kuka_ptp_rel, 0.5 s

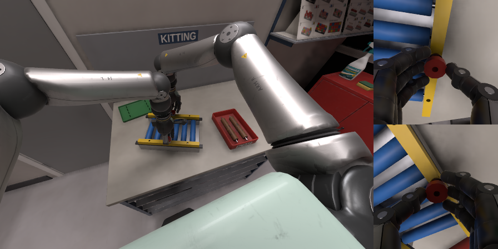R joints 110 10 -137 66 -57 34 -160, 667 -162 963, 0 0 -100, 61 -79 1, 26, tips 0 -21 145, 23 16 146, 0 22 147, -23 16 146. L joints 107 -3 -111 87 -69 18 158, 490 -77 963, 0 0 -100, -93 38 0, 26, tips 0 22 146, 23 -15 146, 0 -22 147, -23 -15 146. Torso joints 755. Base. Head -22 49. Camera 129 -31 1478, 60 -25 -76, -38 -93 0

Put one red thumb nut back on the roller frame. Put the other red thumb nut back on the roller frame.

R: GRIP(10.4)
R: SET_thumb({thumb_x 0.0, thumb_y 1.4, thumb_z -0.9})
R: SET_middle({middle_x 0.0, middle_y -1.0, middle_z -0.8})
R: SET_ring({ring_x 0.0, ring_y -0.7, ring_z -1.0})
L: PTP_REL {A1 -0.93, A2 -0.12, A3 -0.58, A4 -0.46, A5 0.47, A6 -0.67, A7 -0.57}
L: GRIP(10.5)
L: SET_middle({middle_x 0.0, middle_y 1.3, middle_z -0.4})
